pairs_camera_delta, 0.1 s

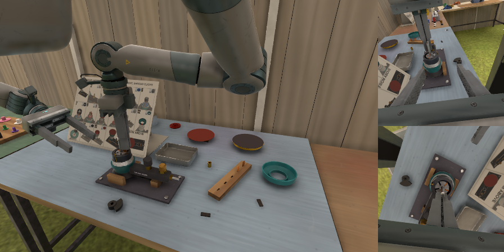R -196 57 616, 2 90 43, 8 -43 90, 2. L -344 48 632, 85 50 -16, -39 39 -84, 78. Base. Camera 431, -2 -91 -42

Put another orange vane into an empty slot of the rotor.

R: position x=+0 y=+2 z=+2 grip=+1 | L: position x=+0 y=+0 z=+0
